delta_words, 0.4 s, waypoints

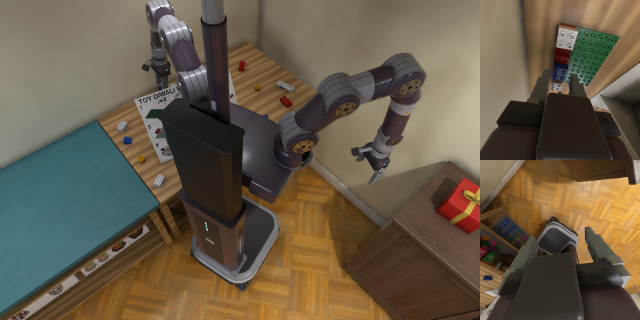R 497 1014 626, 0 100 0, 26 0 -97, 94. L -386 1059 1152, -13 99 -11, 66 0 -75, 41. Base. Camera 1148, 0 83 55, 100 0 0

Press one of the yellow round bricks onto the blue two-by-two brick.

R right 0 tipaway 0 L right 70 up 25 away 44 tipaway 4 ccw 6 tipright 1 open 4 B500500500
